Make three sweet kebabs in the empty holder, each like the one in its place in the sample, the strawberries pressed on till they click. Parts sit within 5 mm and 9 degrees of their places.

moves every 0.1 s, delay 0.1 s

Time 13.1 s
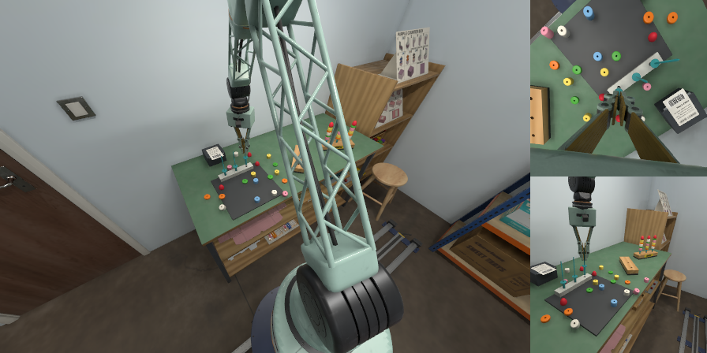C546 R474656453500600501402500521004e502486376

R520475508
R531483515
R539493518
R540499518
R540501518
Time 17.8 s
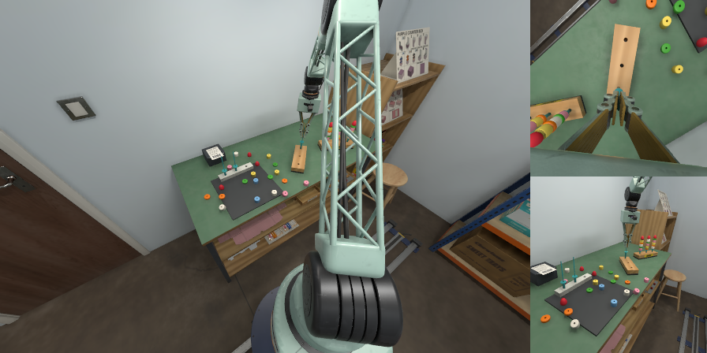C546 R564658496501600500402500521004e555506400

R500505500
R500505500
R500506500
R500505500
R500505500
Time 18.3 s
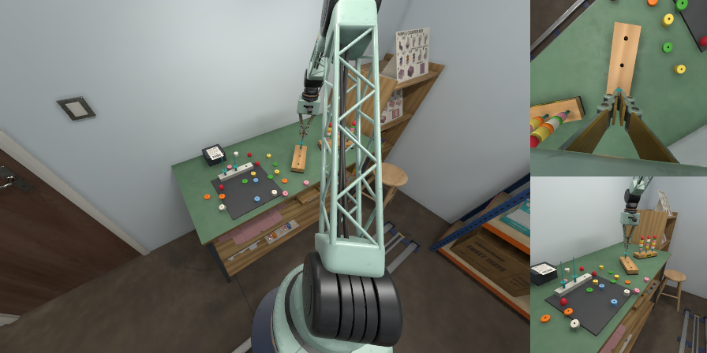C546 R564662496501600500402500521004e555508401

R500505500
R500506500
R500505500
R500504500
R500503499
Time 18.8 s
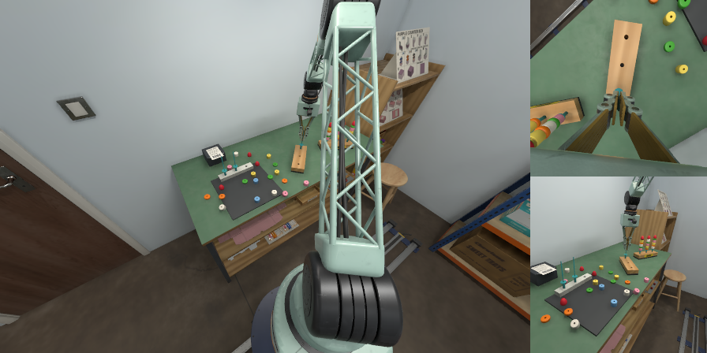C546 R564664496501600500402500521004e555509402

R500503499
R500500500
hold
hold
hold
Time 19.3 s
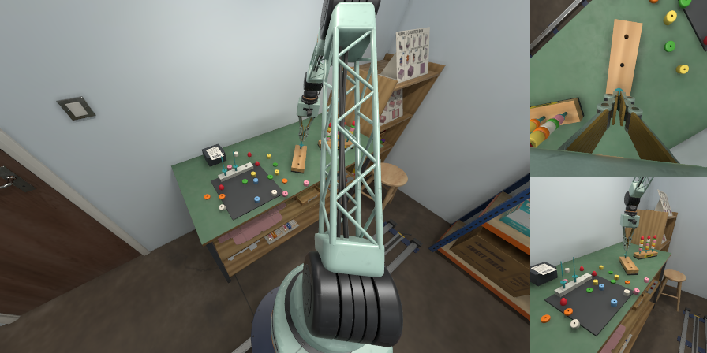C546 R564665496501600501402500521004e555509402

hold
hold
R500500500500500500530
hold
hold
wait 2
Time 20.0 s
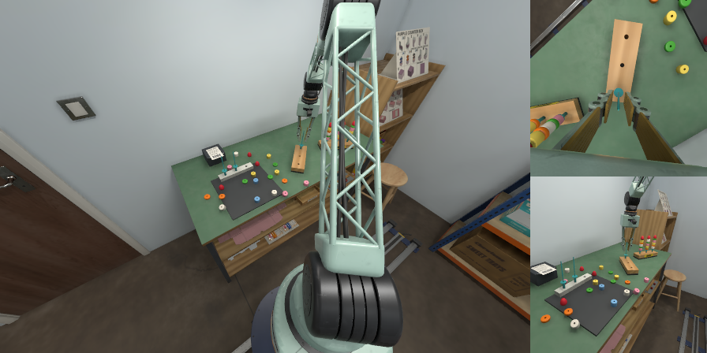C546 R564665496501600501402500521035e555509402

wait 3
R500496500
R500492500
R500486500
R500483500
R500474500
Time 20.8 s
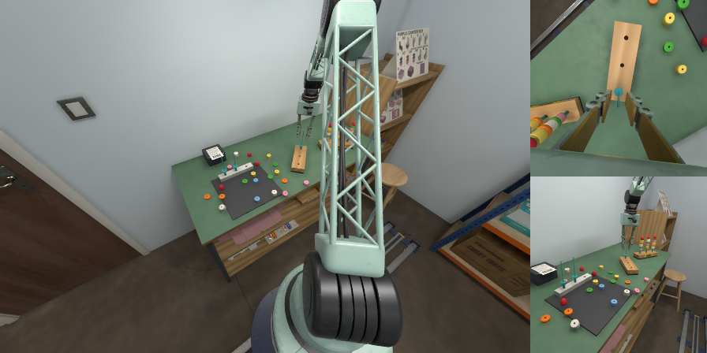C546 R564662496501600501402500521036e555508401

R501466500
R500459500
R498457499
R489460494
R480467489
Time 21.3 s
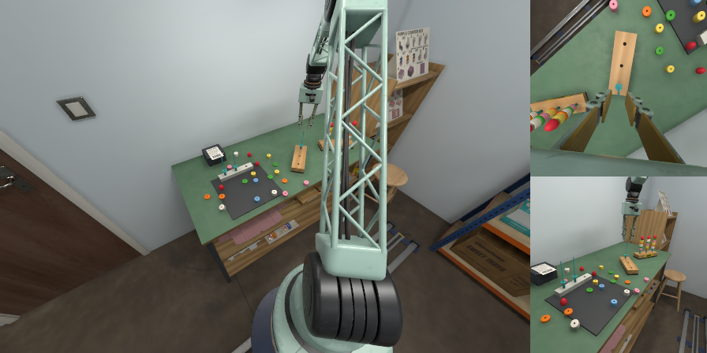C546 R564643496501600501402500521036e554498394

R469481484
R462493482
R458499481
R457499480
R458499480
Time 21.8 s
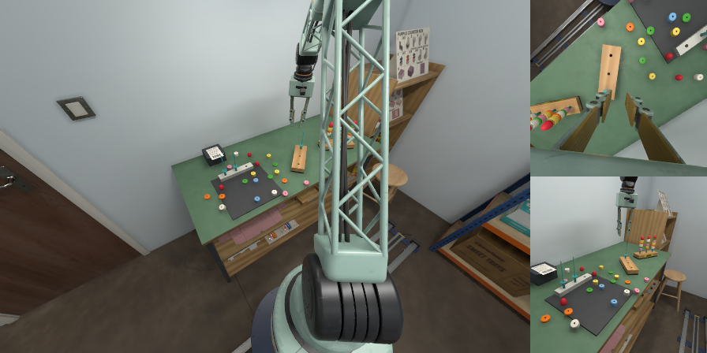C546 R547634487501600501402501522036e545488385

R458500480
R458500480
R458500481
R458499481
R459499481
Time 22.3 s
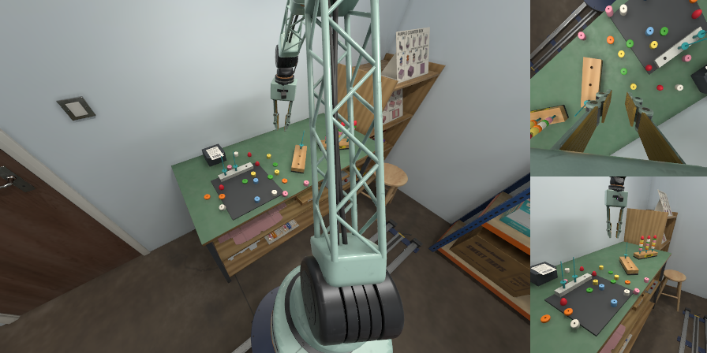C546 R524633476502600501402501522036e532482378

R459499479
R458498479
R458499479
R459500480
R459501480
